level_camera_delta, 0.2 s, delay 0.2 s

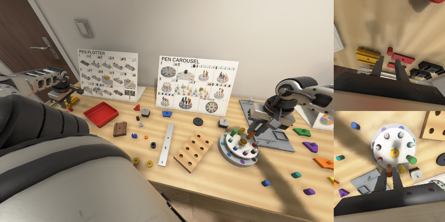R 356 383 262, 0 100 0, -90 0 43, 16. L -589 433 490, -40 91 5, -12 0 -99, 31. Base. Head 40 45. Camera 1269, 0 71 71, 100 0 0

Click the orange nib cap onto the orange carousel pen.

R500513500500500500515 L499529502 B500500500
